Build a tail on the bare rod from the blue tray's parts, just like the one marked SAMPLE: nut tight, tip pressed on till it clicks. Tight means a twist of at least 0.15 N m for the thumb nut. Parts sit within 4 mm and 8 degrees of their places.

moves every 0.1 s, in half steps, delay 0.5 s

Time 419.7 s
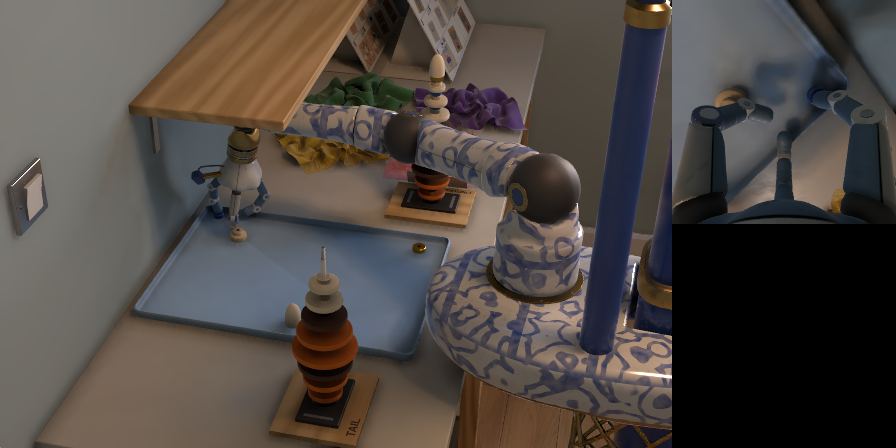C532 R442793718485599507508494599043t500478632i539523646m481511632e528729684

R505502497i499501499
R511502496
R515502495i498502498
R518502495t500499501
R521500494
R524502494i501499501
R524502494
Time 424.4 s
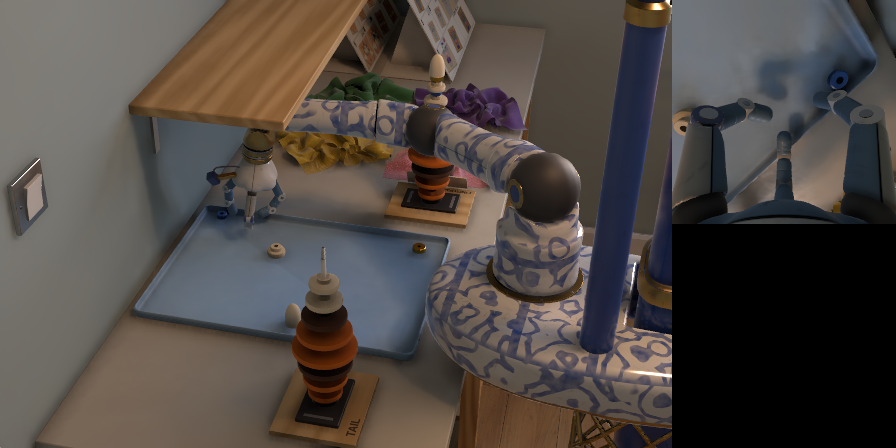C532 R449791715486599506508495600044t500477633i539523646m481511632e539729691

hold
hold
R504504498
R507506498
R506506500
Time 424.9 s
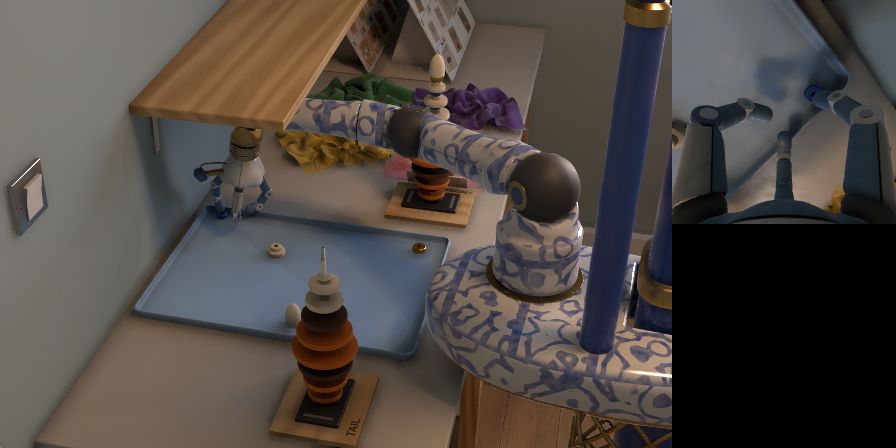C532 R444791718485599507508494599044t500477633i539523646m481511632e530727686

R502506501
R500506500
R500500500
Ri501499500
Ri501499501
Ri501499501
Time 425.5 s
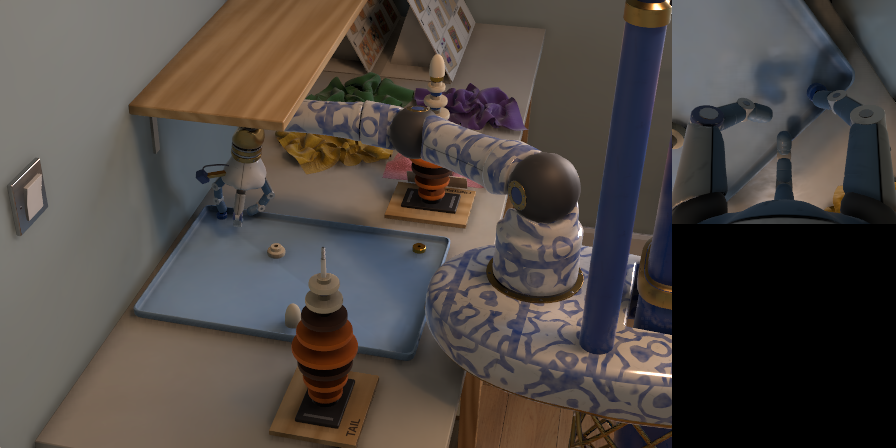C532 R444792718485599507508494599044t500477633i539523646m481511632e531728686

Ri501499501
hold
Ri499499500
hold
Ri497500499
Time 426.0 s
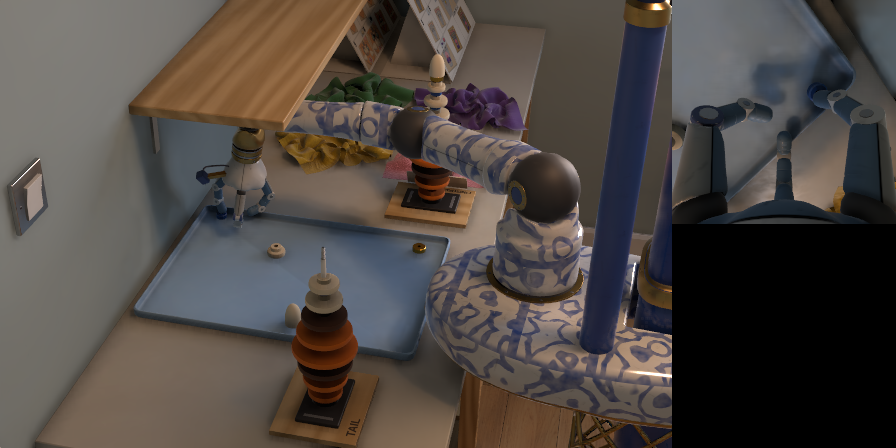C532 R444793718485599507508494599044t500477633i539522647m481511632e531728686

R503500497i497501499
R507502492
R509502489i499502499
R513500488i500501499
R516500485i502500500
R520502483i503499501
R520502483i502499501
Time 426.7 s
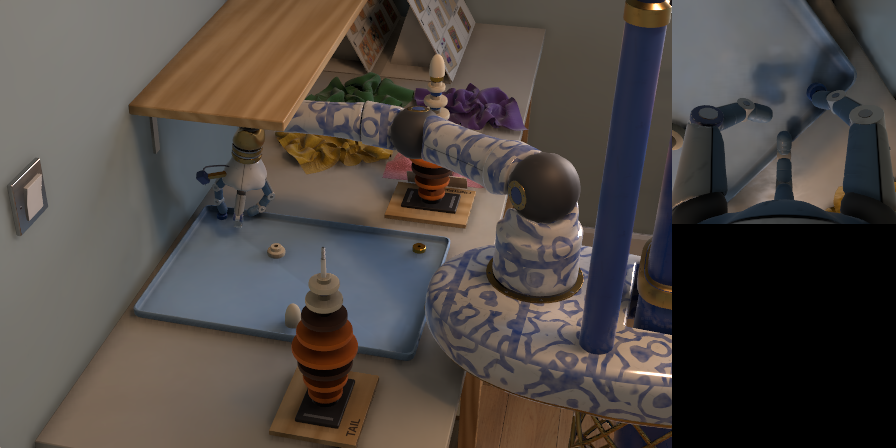C532 R445793718485599507508494599043t500477633i538522646m481511632e531728686

R519502482i500498501
R519502482
R520502480
R520502483
R520502483
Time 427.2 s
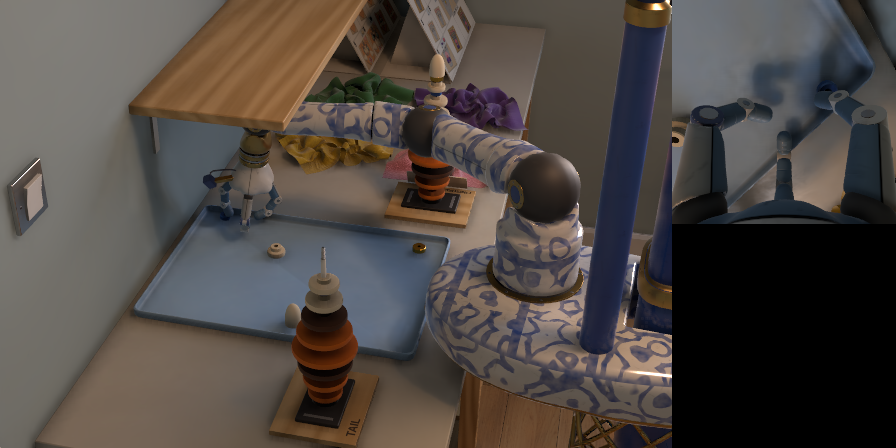C532 R449793714485599508508493599045t500477633i540524646m481511632e537729690

R520502483i500501500
R519502482
R515502486
R511502491
R507502495
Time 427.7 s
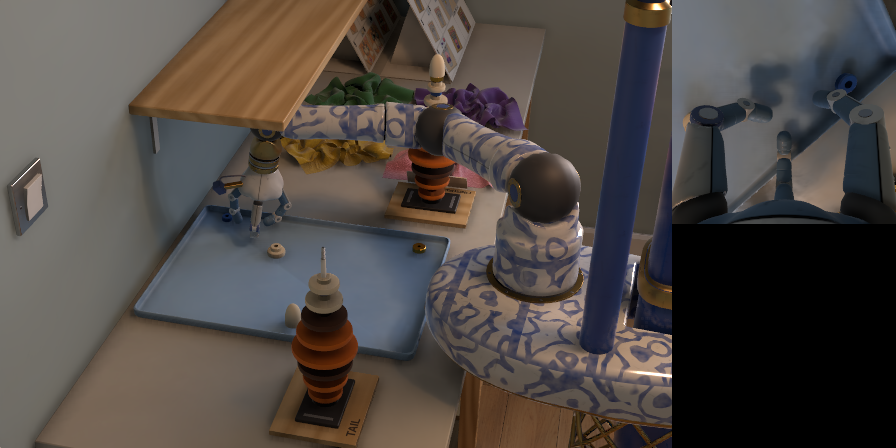C532 R454794709485599508508493599044t500477633i539522647m481511632e543730693

hold
hold
hold
R497490503
R491482508
